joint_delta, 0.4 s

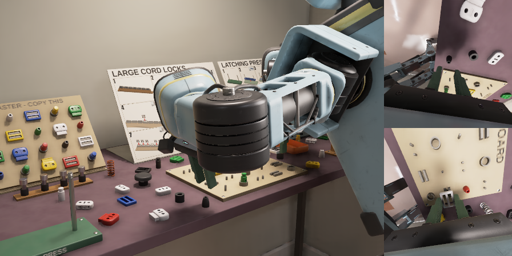R joints 122 8 -94 125 89 -86 39, 294 16 63, 0 -1 -100, 98 -21 0, 29. L joints -36 81 63 140 99 -82 119, 289 344 64, -6 -28 -96, 98 -21 0, 30. Torso joints 356. Base. Camera -251 1017 397, 63 -73 -24, -76 -65 0

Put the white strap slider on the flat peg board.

R486497483496477509503491 L500499500500500500499500 B500500500
